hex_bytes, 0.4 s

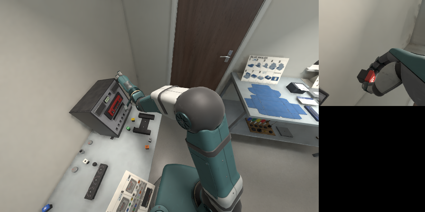R -232 395 536, -46 39 80, -38 -90 22, 24, tips 15 27 124, 21 65 125, 4 68 125. Base. Head 16 50. Camera 894, 0 77 64, 100 0 0

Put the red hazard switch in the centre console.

9AE618B7979685180FE638008008008008008008008008007FF800805800800
